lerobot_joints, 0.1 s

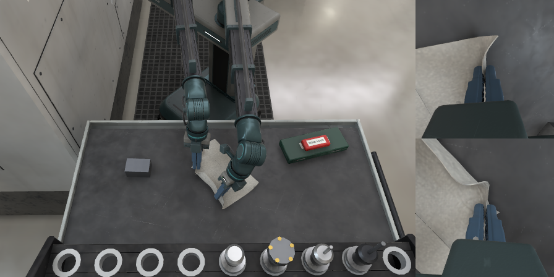R joints -52 214 214 -4 -75 14, 609 523 17, 21 16 -97, 62 -78 0, 2. L joints 46 166 167 20 -85 31, 637 656 24, 30 -17 -94, 93 -18 33, 2. Torso joints 570. Camera 970 926 996, -40 -39 -83, -70 71 0
{"right_j1.pos": -52.1, "right_j2.pos": 214.1, "right_j3.pos": 214.1, "right_j4.pos": -3.9, "right_j5.pos": -75.2, "right_j6.pos": 14.1, "right_grip.pos": 3, "left_j1.pos": 45.6, "left_j2.pos": 166.3, "left_j3.pos": 167.5, "left_j4.pos": 19.6, "left_j5.pos": -84.6, "left_j6.pos": 31.3, "left_grip.pos": 2, "t1.pos": 569.7}

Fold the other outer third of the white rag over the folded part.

{"right_j1.pos": -52.0, "right_j2.pos": 220.3, "right_j3.pos": 220.3, "right_j4.pos": -3.0, "right_j5.pos": -78.1, "right_j6.pos": 13.9, "right_grip.pos": 3, "left_j1.pos": 45.5, "left_j2.pos": 166.6, "left_j3.pos": 167.8, "left_j4.pos": 19.5, "left_j5.pos": -84.7, "left_j6.pos": 31.3, "left_grip.pos": 0, "t1.pos": 569.7}
